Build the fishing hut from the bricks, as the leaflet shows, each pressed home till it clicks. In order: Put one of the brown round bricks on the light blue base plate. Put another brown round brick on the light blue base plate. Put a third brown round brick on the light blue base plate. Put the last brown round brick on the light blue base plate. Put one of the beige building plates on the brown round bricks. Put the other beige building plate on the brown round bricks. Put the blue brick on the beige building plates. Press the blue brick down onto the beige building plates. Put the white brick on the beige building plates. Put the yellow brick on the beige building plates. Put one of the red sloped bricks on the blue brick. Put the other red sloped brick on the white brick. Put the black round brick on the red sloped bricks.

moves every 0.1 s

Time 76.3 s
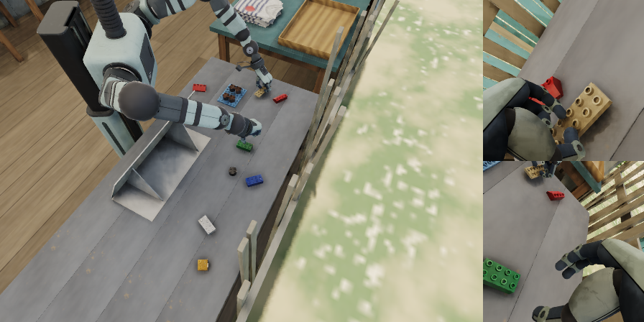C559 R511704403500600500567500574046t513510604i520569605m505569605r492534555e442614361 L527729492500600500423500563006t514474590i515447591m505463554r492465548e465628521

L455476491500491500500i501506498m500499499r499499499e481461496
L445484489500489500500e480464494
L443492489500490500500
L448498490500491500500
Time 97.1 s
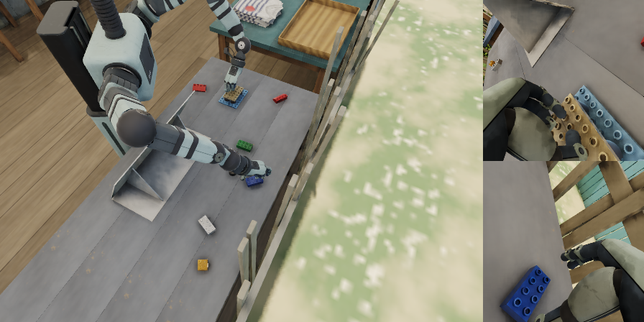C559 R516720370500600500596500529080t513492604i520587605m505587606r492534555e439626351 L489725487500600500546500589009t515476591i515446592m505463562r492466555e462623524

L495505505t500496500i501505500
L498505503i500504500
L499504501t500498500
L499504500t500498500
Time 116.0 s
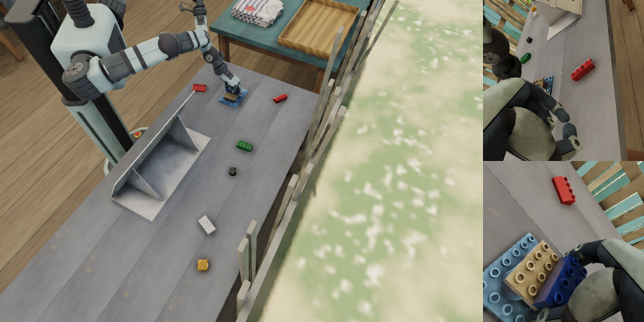C559 R493728487501600500589499455056t512506605i520575605m505575605r492534549e437646455 L453704545500600500482500598000t515469590i515452592m506464562r492466555e404605567

hold
Rt502526496i499488500m500487498
R498502499t500509500i500496500m500495500r500499500
R498501499t500501500i500501500m500500501
R498500499t500500501m500501500
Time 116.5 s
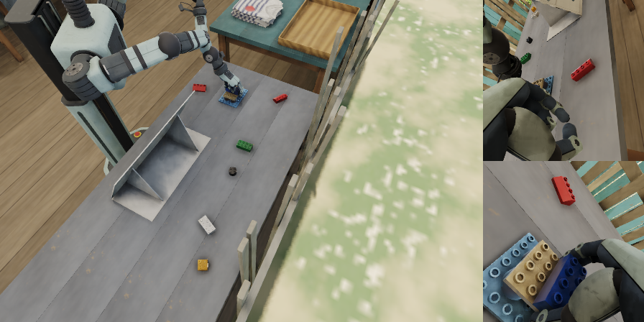C559 R493728487501600500589499455060t512504604i520577605m505577606r492534548e437646455 L453704545500600500482500598000t515469590i515452592m506464562r492466555e403605566

Rt500500501
Rt501500500i500500501
R499498499t500498499i500502500m500502500
R499493499t500493499i500506500m500506500r500500502
R499488499t500489499i500509500m500511500r500500504
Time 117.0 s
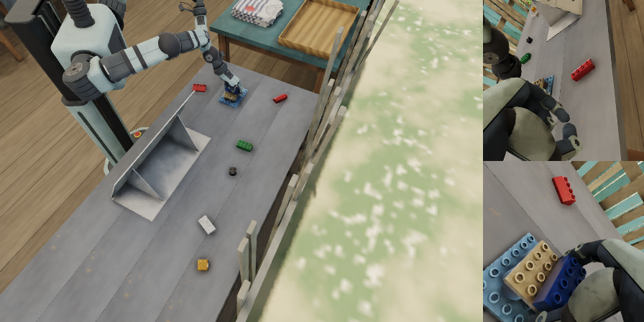C559 R493727487501600500589500455066t513501604i520579605m505579605r492534548e437645454 L453704545500600500482500598000t515469590i515452592m506464562r492466555e403605566

R499486499t500492500i500506500m500507500r500499505
R499486498t500497500m500502500r500500505
R499486498i500499500
R499486498r500501502
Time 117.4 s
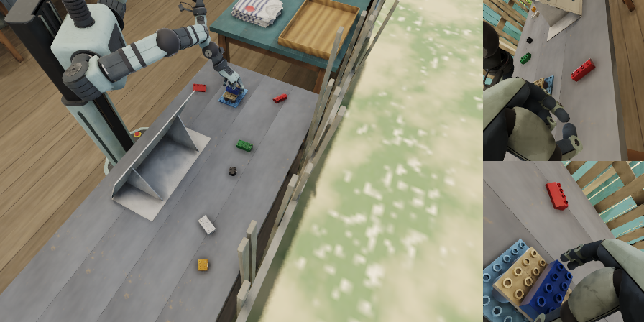C559 R493722487501600500589500455079t513494604i520585605m505585605r492533554e437641453 L453704545500600500482500598000t515469590i515452592m506464562r492466555e403605566

R500485498
R499486497t500502500i500498500m501498500
R498491495t500506500i500495500m501495500
R497496493i500495500
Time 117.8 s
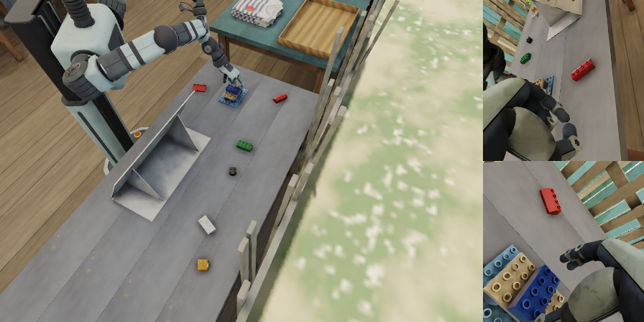C559 R493717486501600500589499455074t513496604i520582605m505583605r492534555e437638452 L453704545500600500482500598000t515469590i515452592m506464562r492466555e403605566

R498499494t500505500i500495500m500495500
Rt500505500i500495500m500495500
Rt500506500i500495500m500495500
Rt500506500i500495500m500495500
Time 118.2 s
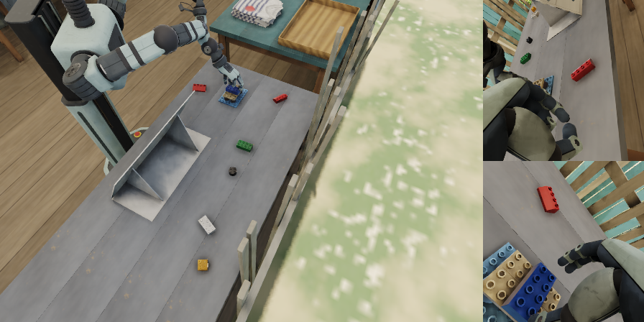C559 R492717485501600500589500455061t513503604i520576605m506577605r492534555e437637451 L453704545500600500482500598000t515469590i515452592m506464562r492466555e403605566

Rt500505500i500495500m500495500
Rt500505500i500495500m500495500
Rt500505500i500495500m500495500
Rt500505500i500495500m500495500
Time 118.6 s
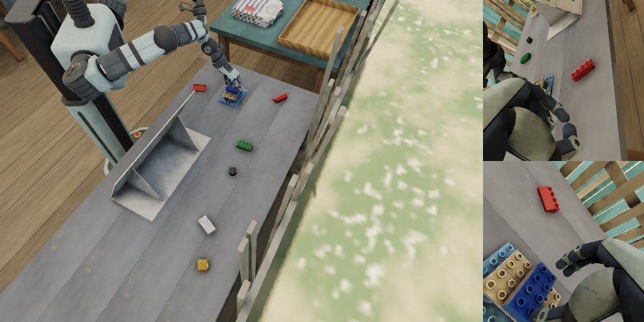C559 R492717485501600500589500455049t513509604i520570605m506571605r492534555e437637451 L453704545500600500482500598000t515469590i515452592m506464562r492466555e403605566

Rt500504500i500495500m500495500
Rt500504500i500495500m500495500
Rt500504500i500495500m500495500
R498501499t500504500i500495500m500495500
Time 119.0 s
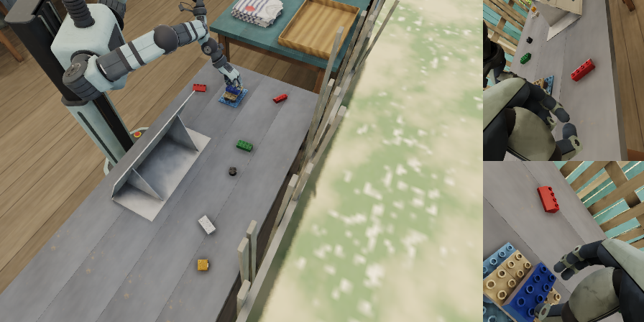C559 R492717485501600500589500455038t513514604i520564605m506565605r492534555e437637451 L453704545500600500482500598000t515469590i515452592m506464562r492466555e403605566

R498504499t500504500i500495500m500495500
R498508499t500504500i500495500m500495500
R499508499t500504500i500495500m500495500
R499507499t500504500i500495500m500495500
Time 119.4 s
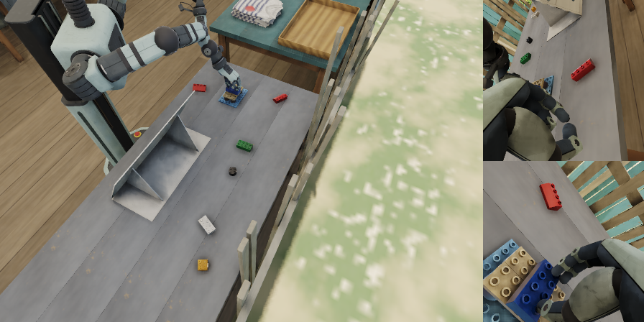C559 R492719485501600500589499455029t512517604i520558605m505559605r492534555e438638451 L453704545500600500482500598000t515469590i515452592m506464562r492466555e403605566

R499508499t500504500i500495500m500495500
R499511499t500505500i500495500m500495500
R500512499t501505500i500495500m500495500
Ri500495500m500495500
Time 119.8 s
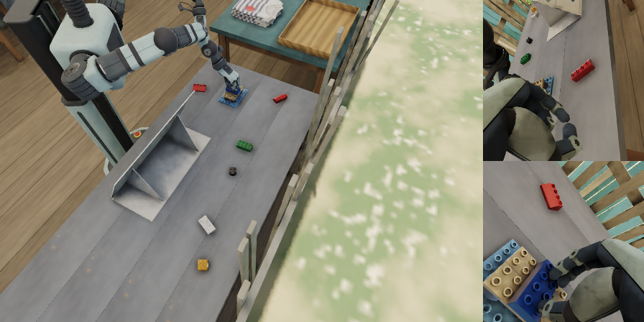C559 R492719485501600501589500455022t511518604i520552605m505553605r492534555e438639451 L452704545500600500482500598000t515469590i515452592m506464562r492466555e404605566

R499508498t502505500i500494500m500495500
R498502499t502506500i500494500m500500499
R498497499t501507500i500494500m500500499
R498494500i500500499
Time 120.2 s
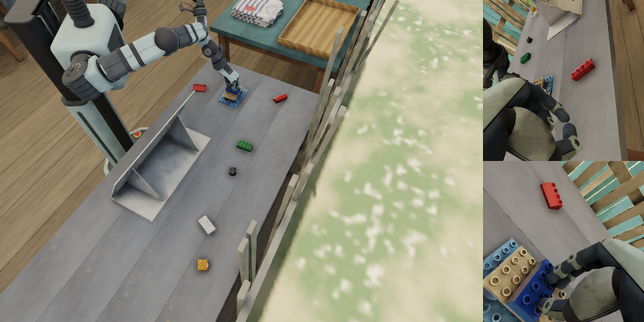C559 R492719485500600500589501455015t512521605i520546606m506552605r492534555e438638451 L453704545500600500482500598000t515469590i515452592m506464562r492466555e404605567

R498494500t500507500
Rt500506500
Rt500506500
Rt500506500
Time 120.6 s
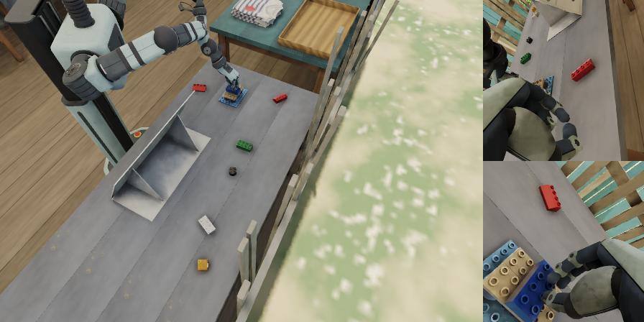C559 R492718485500600500589500455009t513529605i520548605m506552605r492534555e437638451 L452704545500600500482500598000t515469590i515452592m506464562r492466555e403605566

Rt500506500i500501501
Rt500505500
Rt500504500
R498498499t500500499
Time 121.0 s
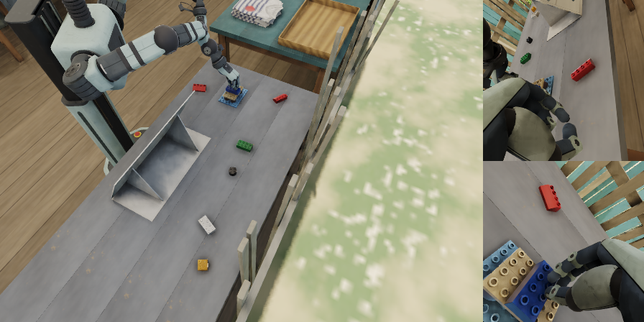C559 R492718485501600500589500455003t513534605i520549606m506552605r492534555e437638451 L453704545500600500482500598000t515469590i515452592m506464562r492466555e403605566

R499496499t500487502i501511502m500510502
R499496499t500469502i500527502m500524502
R499497499t500462500i500533500m500527501
Ri499525497m500523498
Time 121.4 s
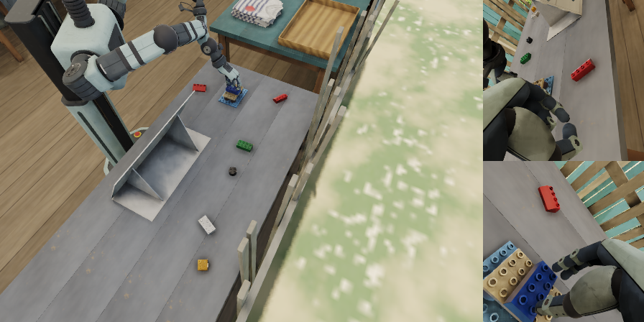C559 R492717486501600500589500455049t513510607i521572608m506572607r492534555e437637451 L453704545500600500482500598000t515469590i515452592m506464562r492466555e403605566

Rt500484497
hold
hold
R501500499t500501500i500504499m500497500
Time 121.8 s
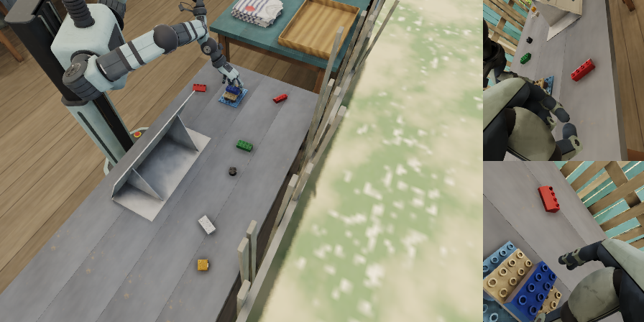C559 R492717486501600500589500455075t512495604i520581607m506584605r492534555e437637451 L453704545500600500482500598000t515469590i515452592m506464562r492466555e403605566

R502500499t500505500i500502498m500495500
R502500498i500501499m500495500
R501500498t500505500i500500499m500495500
R502500499t500504500i500502499m500495500
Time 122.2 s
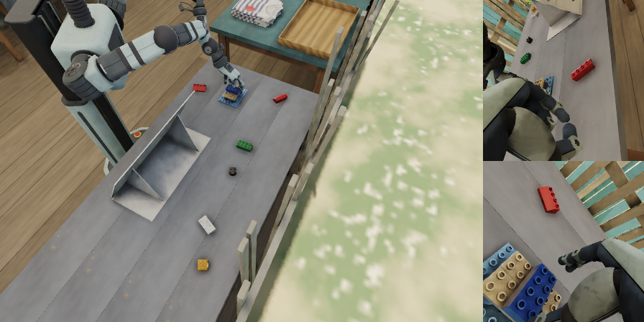C559 R493717485500600500589500455067t513500605i520580607m506579605r492534555e437637451 L453704545500600500482500598000t515469590i515452592m506464562r492466555e403605566

R502499499t500505500i500503498m500495500
R502499499t500505500i500508498m500495500
R502500499t500505500m500495500
R502501499t500504500m500495500
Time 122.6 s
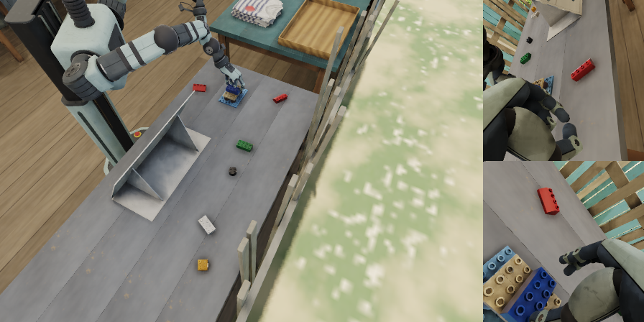C559 R494717485500600500589500455061t513505605i519584606m506573605r492534555e437638452 L453704545500600500482500598000t515469590i515452592m506464562r492466555e403605566

R502500499t500504500m500495500
R502500499t500504500m500495500
R501500499t500504500m500495500
R501500498t500504500m500495500
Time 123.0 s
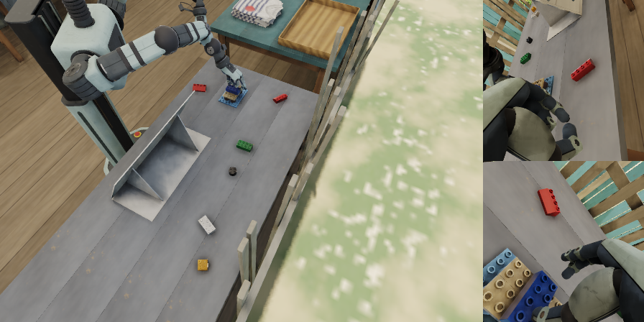C559 R496718486500600500589500455055t513509605i520587605m506567605r492534555e437639452 L453704545500600500482500598000t515469590i515452592m506464562r492466555e403605566

R501500498t500504500m500495500
R501502498m500495500
R500505499t500503500m500495500
R499507499t500503500m500495500
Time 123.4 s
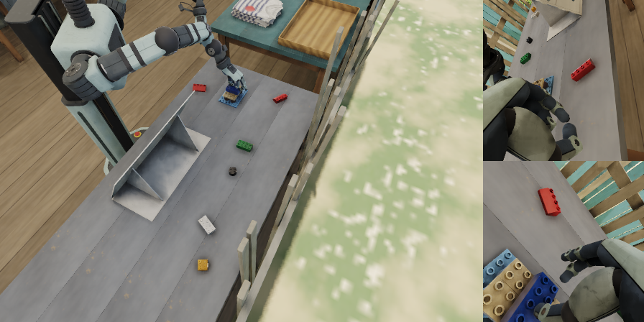C559 R496719485500600500589500455048t513513605i520587605m506561605r492534555e437640453 L453704545500600500482500598000t515469590i515452592m506464562r492466555e403605566

R498507499t500503500m500495500
R499507498t500499500m500495500
R499507498t500498500m500495500
R499509498t500503500i500498501m500498500
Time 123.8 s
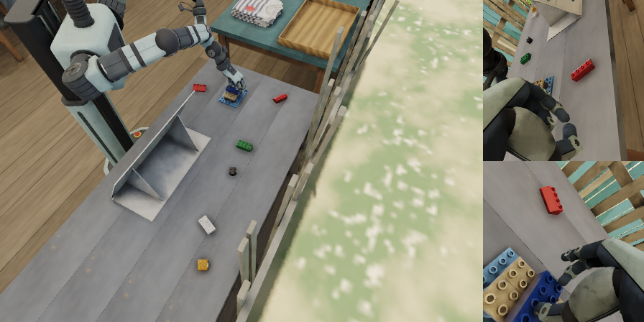C559 R496720485501600500589499455045t513513604i520587605m506556605r492534555e438641453 L452704545500600500482500598000t515469590i515452592m506464562r492466555e403605566

R498511499t500507499i500496501m499498499r500500499
R498512500i500497501r500500498
R498511499e502511501
R498505499
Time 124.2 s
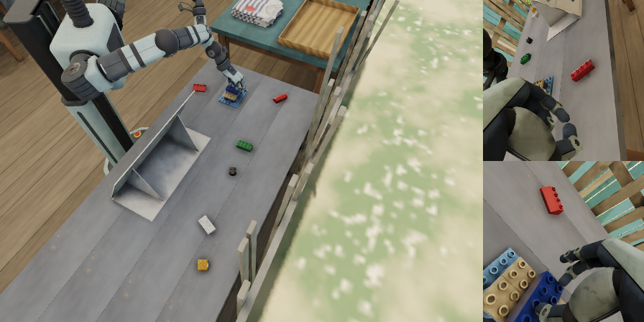C559 R496721485501600501589500455044t512514604i520584606m505557605r492534554e438642453 L452704545500600500482500598000t515469590i515452592m506464562r492466555e404605567

R499498498
R499491498t501508500i500499501m500496499r500501499
R498485499t500506500
R498486499
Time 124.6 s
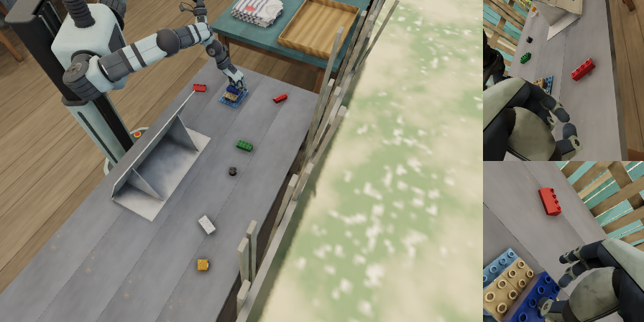C559 R497718485500600500589500455036t513520604i519582606m505554604r492535553e438640452 L453704545500600500482500598000t515469590i515452592m506464562r492466555e403605566

R498493499t500504499i500498500m500497499
Rt500498501i500502499m501501501r500499503
Rt500501501i500499499m501498501
Ri500498499m500498501
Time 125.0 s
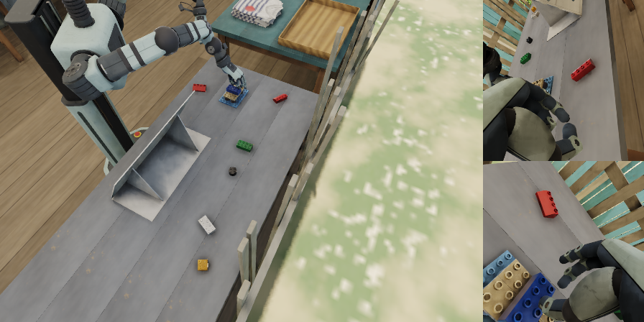C559 R497716485500600500589500455035t513520604i519582606m505553605r492534554e437639452 L453704545500600500482500598000t515469590i515452592m506464562r492466555e403605566

Rt500503500i500496500m500496501
Rt500504500i500495500m500496500
Rt500504500i501495500m500495500
Rm500495500
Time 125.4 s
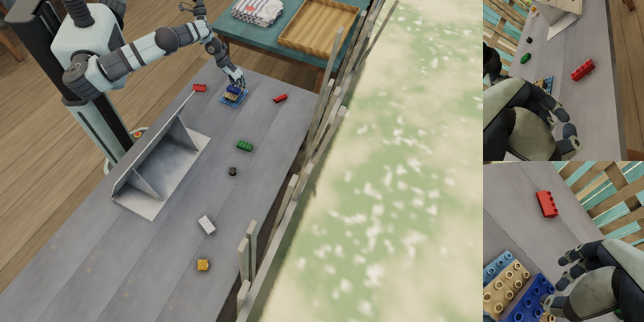C559 R496716485501600500589500455025t513524605i520577605m505548605r492534555e437639452 L453704545500600500482500598000t515469590i515452592m506464562r492466555e403605566

Rt500503500i500495500m500495500
Rt500504500i500495500m500495500
Ri500495500
Rt499504500i500495500
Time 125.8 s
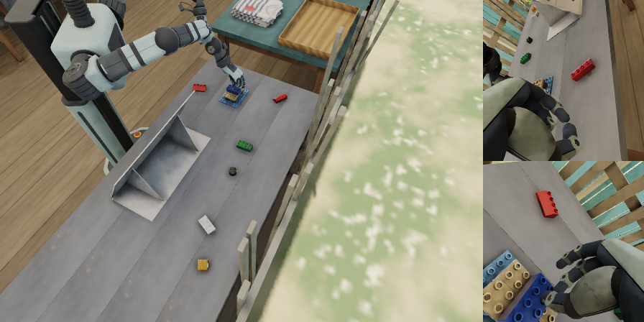C559 R496716485501600500589500455016t513528605i520571605m505542605r492534555e437639452 L453704545500600500482500598000t515469590i515452592m506464562r492466555e403605566

Rt499504500i500495500
Rt500504500i500495500
Rt500505500i500495500
Rt500505500i500495500
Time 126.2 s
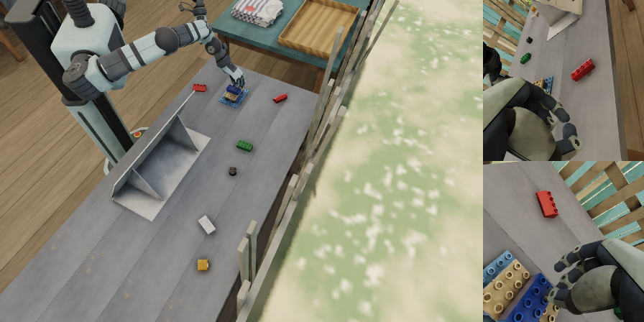C559 R496716485501600500589500455008t513532605i520565605m505542605r492534555e437639452 L453704545500600500482500598000t515469590i515452592m506464562r492466555e403605566

Rt500505500i500495500
Ri500495500
R500501499i500495500
R502504497i500495500
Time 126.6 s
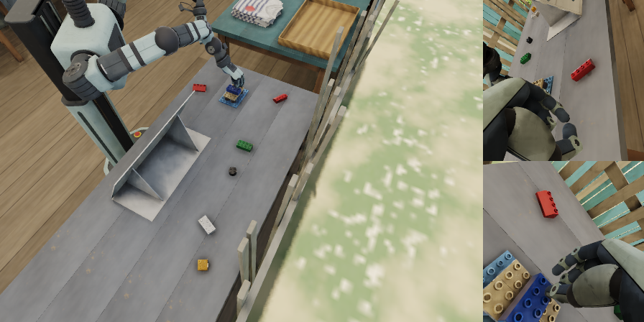C559 R497717485501600500589500455003t513535605i520559605m505543606r492534555e437639452 L453704545500600500482500598000t515469590i515452592m506464562r492466555e403605566

R502505497i500495500
R500504498i500495500
R498503499i500495500
R498501499i500495500
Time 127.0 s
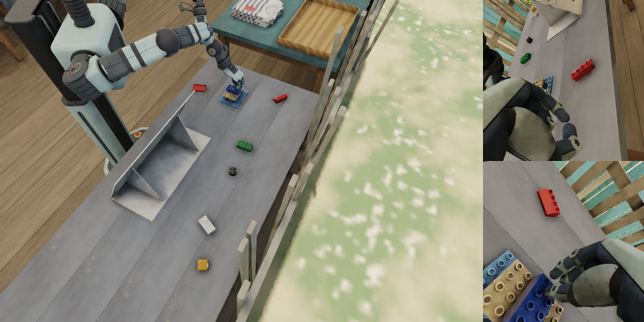C559 R497719485501600500589500455000t513535605i520553605m505543606r492534555e438640452 L453704545500600500482500598000t515469590i515452592m506464562r492466555e403605566

Ri500495500
Ri500494500
Ri500494500
R499501498i500494500
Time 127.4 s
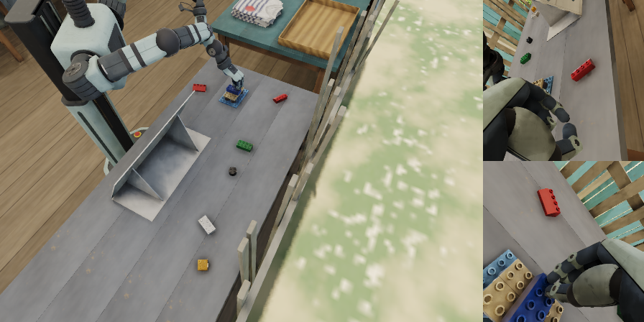C559 R497719485501600500589500455000t513535605i520547606m505543606r492534555e438640452 L453704545500600500482500598000t515469590i515452592m506464562r492466555e403605566

R498504498t500506498i499497499m500497498
R498506498t501513495i498495498m499494497r500500499
R498507498t502519492i498493496m499491495r500500497
R498510498t503527485i497489494m498487492
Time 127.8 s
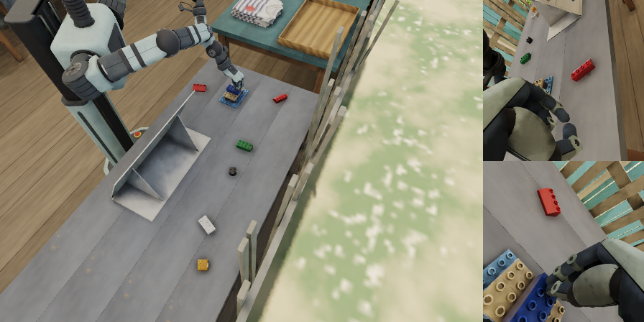C559 R498719485501600500589499455000t513538604i519544605m505542605r492534554e438641452 L452704545500600500482500598000t515469590i515452592m506464562r492466555e403605566

R498512498t503527485i497488494m498487492
R497512498t503527484m498488492r500500498
R496513498t504528483i499488494m498488492r500500498
R496510497r500500498
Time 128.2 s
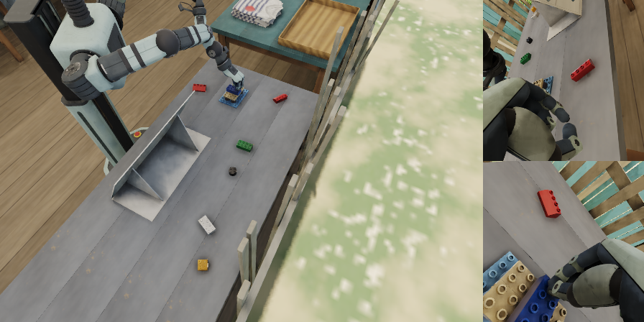C559 R498720485503600500589498455000t512539604i517543604m505539604r492534551e438642452 L452704545500600499482500598000t515469590i515452592m506464562r492466555e404605567

R495503498r500500498
R495496501t504528484i497490496r500500498
R497489501i496492496r500500498
R498486500i496492496r500501498
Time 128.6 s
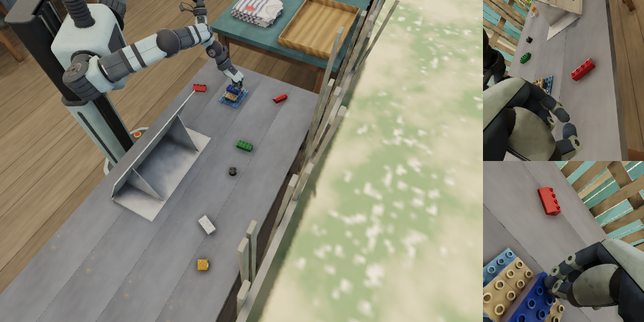C559 R497719485501600500589500455000t513539604i521540603m505540604r492534549e438640452 L453704545499600500482500598000t515469590i515452592m506464562r492466555e403605566

R498491499
Ri497490495
Rr500501499
hold
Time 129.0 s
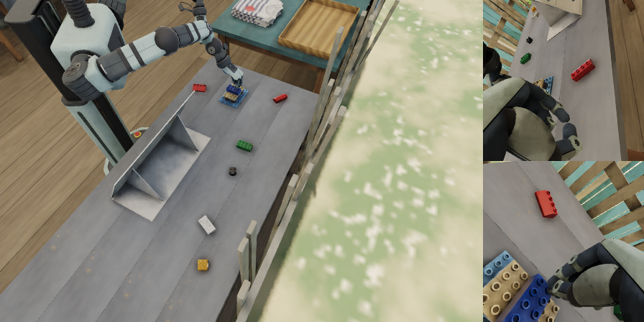C559 R497716485500600500589500455000t512539604i516544604m505539603r492535548e438639452 L453704545500600500482500598000t515469590i515452592m506464562r492466555e403605566

Ri501487494 Lt500501501i500499502m499499501
Rm499489493r500501500 Lt500507507i499491509m499500509
Lt500518514i500476514m498489529
Lt500531513i503465510m498465540
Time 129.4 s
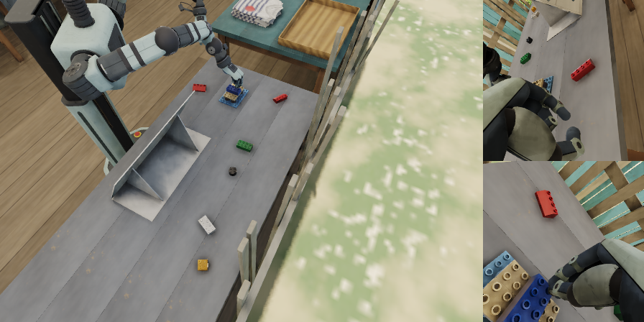C559 R497717485501600500589500455000t512539604i517544605m505539603r492536547e438639452 L453704545500600500482500598010t515476597i514442601m505464573r492466555e403605566

Lt499532507i503470504m500453534
Li505484499m501461516
Lt498512498i503494499
Lt499506498i502497499m501488499
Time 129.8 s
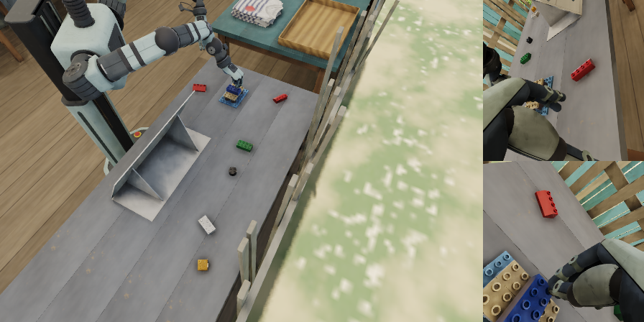C559 R497717485501600500589500455000t512539604i517544604m505539603r492536547e438639452 L453704545500600500482500598078t514507604i519415606m505418606r492466555e403605566

Lt499504499
hold
hold
hold
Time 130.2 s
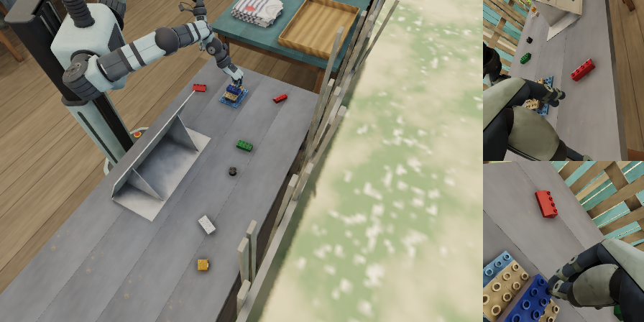C559 R497717485501600500589500455000t512539604i517544604m505539603r492536547e438639452 L453704545500600500482500598081t513511603i520412605m505411605r492466555e403605566

R499492497 L505496485t500497501i500502501m500502500
R500485494500499500500 L510493472
R503483483500492500500 L514491464
R506487471500485500500 L514492466
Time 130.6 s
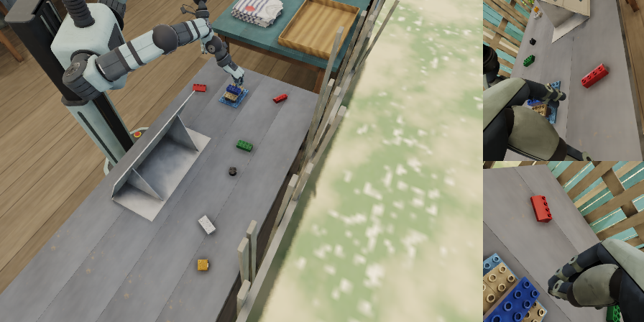C559 R498711480501600500592499462000t512539604i517544604m505539603r492536547e438635447 L457702534500600500482500598081t513508604i520413605m505413605r492466555e406604563

R508489459500477500500 L510495477500500499500
R509491453500472500500
R509491450501470500500e499487423
R509492449501469500500e493494424 L498499500
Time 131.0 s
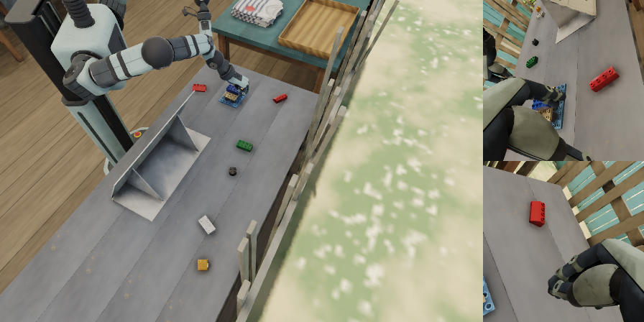C559 R502708462501600500600499500000t512539604i517544604m505539603r492536547e440626419 L459701531500600500482500598081t513508604i520414605m505413605r492466555e408604560

R510493448500468500500e488500431
R512493446500467500500e485504439
R512493447500468500500e486508450
R512492450500470500500
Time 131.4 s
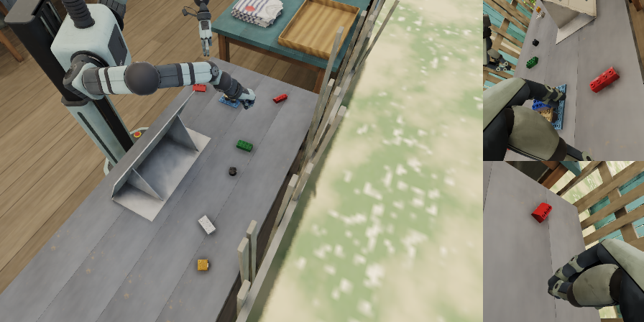C559 R508705440500600500590499544000t512539604i517544604m505539603r492536547e434626393 L459701530500600500482500598081t513508604i520414605m505413605r492466555e407604560

R509494457500474500500
R506496466500479500500
R503498480500487500500
hold
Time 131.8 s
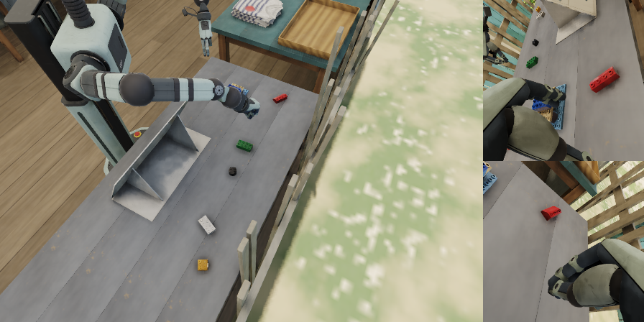C559 R510704428500600501575499566000t512539604i517544604m505539603r492536547e431629386 L459701530500600500482500598081t513508604i520414605m505413605r492466555e407604560

hold
hold
hold
hold
R499499501
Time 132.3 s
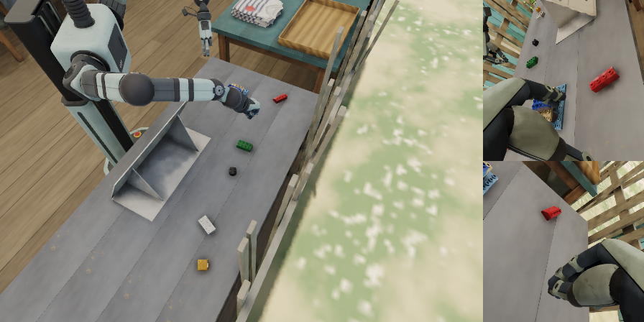C559 R510704428500600501576500565000t512539604i517544604m505539603r492536547e431629386 L459701530500600500482500598081t513508604i520414605m505413605r492466555e407604560

hold
hold
hold
B501498497
B504492488
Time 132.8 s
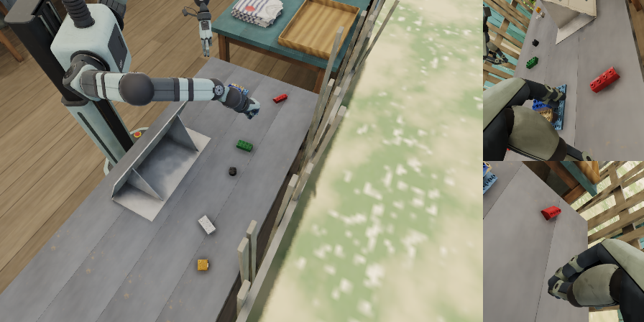C559 R510704427500600500576500565000t512539604i517544604m505539603r492536547e431629386 L460701529500600499483501598081t513508604i520414605m505413605r492466555e408604560

B507483475
B511474461
R500502495 B514466449
B517459439
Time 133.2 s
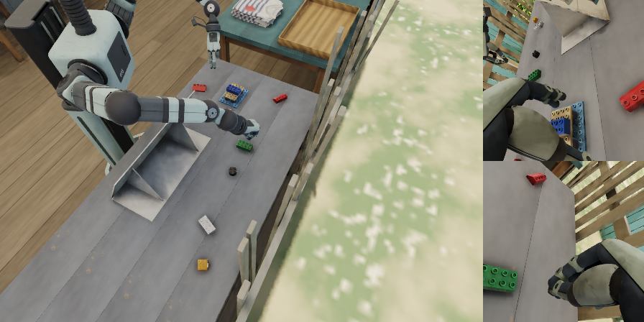C559 R509704397500600500583500555000t512539604i517544604m505539603r492536547e426629368 L471701504500600499495501600081t513508604i520414605m505413605r492466555e421604544

B518453431
B519448425
B520446422
B521446420
